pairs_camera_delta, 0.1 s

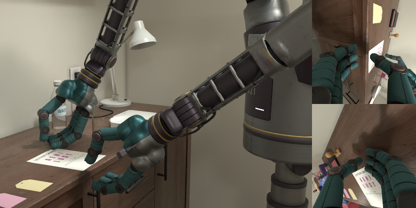R -379 120 1370, -55 84 -2, 71 48 52, 9, tips 0 -21 232, 37 17 235, 0 17 235, -37 14 233. L -167 191 1131, -73 51 45, -53 -84 8, 45, tips 0 38 232, 37 -35 235, 0 -35 235, -37 -35 235. Camera 438, 1 -98 -21

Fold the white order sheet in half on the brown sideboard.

R: position x=+19 y=+7 z=-24 rotation rx=+0.6 ry=+0.9 rz=+0.4 grip=+1 thumb thumb_x=+0 thumb_y=+0 thumb_z=+0 index index_x=+0 index_y=+0 index_z=+0 middle middle_x=+0 middle_y=+0 middle_z=+0 ring ring_x=+0 ring_y=+7 ring_z=+3 | L: position x=-5 y=+9 z=+2 rotation rx=+1.5 ry=-0.5 rz=+2.5 grip=-1 thumb thumb_x=+0 thumb_y=+0 thumb_z=+0 index index_x=+0 index_y=+0 index_z=+0 middle middle_x=+0 middle_y=+0 middle_z=+0 ring ring_x=+0 ring_y=+0 ring_z=+0
